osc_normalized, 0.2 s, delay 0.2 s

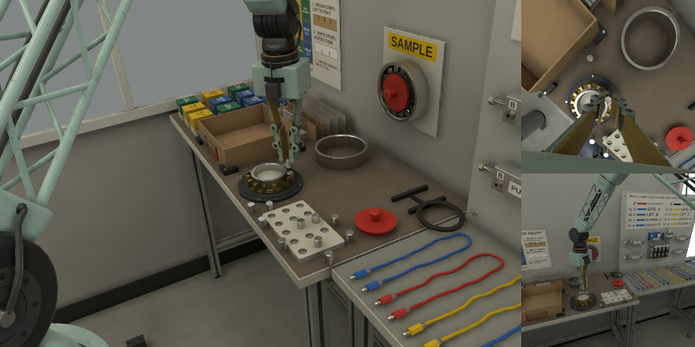R 642 549 88, 0 0 -100, 63 -78 0, 16. Camera 197 -421 646, 30 81 -50, 91 -40 -11

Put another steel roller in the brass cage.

[-0.001, 0.000, -0.042, 0.000, 0.000, 0.000, 0.90]
